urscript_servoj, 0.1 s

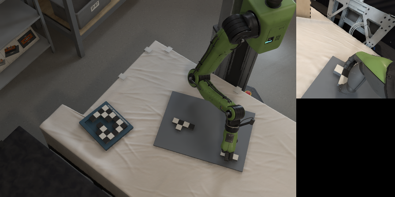R joints -7 24 119 -82 53, 436 -301 30, 7 9 -99, 76 -65 0, 51, tips 15 12 124, 24 78 125, 6 78 125, -10 41 57. Torso joints 661. Base. Camera 995 -899 1753, -49 17 -86, 35 94 -1
servoj([-0.1268, 0.4171, 2.0846, -1.4270, 0.9205])
rq_move(121)
set_thumb([0.015, 0.012, 0.124])
set_index([0.024, 0.078, 0.125])
set_middle([0.006, 0.078, 0.125])
set_ring([-0.010, 0.041, 0.057])
set_torso([0.661])
set_base([0.000, 0.000, 0.0000])

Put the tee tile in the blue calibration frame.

servoj([-0.1194, 0.4223, 2.1087, -1.4583, 0.9253])
rq_move(159)
set_thumb([0.015, 0.028, 0.122])
set_index([0.023, 0.070, 0.124])
set_middle([0.006, 0.071, 0.123])
set_ring([-0.010, 0.042, 0.056])
set_base([0.000, 0.000, 0.0001])
